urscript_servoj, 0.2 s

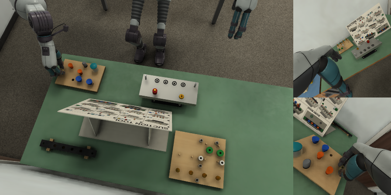R joints 94 73 -56 122 59 -69 44, 694 -331 844, 0 0 -100, 99 10 0, 6, tips 21 44 152, 34 72 155, 9 71 154. L joints 36 80 47 132 90 -102 36, 481 444 1109, 0 0 -100, -100 0 0, 119, tips 21 14 152, 30 -130 154, 6 -130 154. Torso joints 282. Base. Camera 1112 233 1772, -35 -10 -93, -19 98 -3
servoj([1.6346, 1.2670, -0.9754, 2.1378, 1.0305, -1.2127, 0.7671]) # right
rq_move(241) # right
set_thumb([0.021, 0.044, 0.152]) # right
set_index([0.034, 0.072, 0.155]) # right
set_middle([0.009, 0.071, 0.154]) # right
servoj([0.6250, 1.4025, 0.8161, 2.3057, 1.5775, -1.7778, 0.6224]) # left
rq_move(0) # left
set_thumb([0.021, 0.014, 0.152]) # left
set_index([0.030, -0.130, 0.154]) # left
set_middle([0.006, -0.130, 0.154]) # left
set_torso([0.282])
set_base([0.000, 0.000, 0.0000])

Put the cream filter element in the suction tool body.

servoj([1.6354, 1.2669, -0.9750, 2.1379, 1.0312, -1.2137, 0.7669]) # right
rq_move(255) # right
set_thumb([0.022, 0.054, 0.150]) # right
set_index([0.033, 0.065, 0.152]) # right
set_middle([0.008, 0.067, 0.152]) # right
set_base([0.000, 0.000, 0.0001])
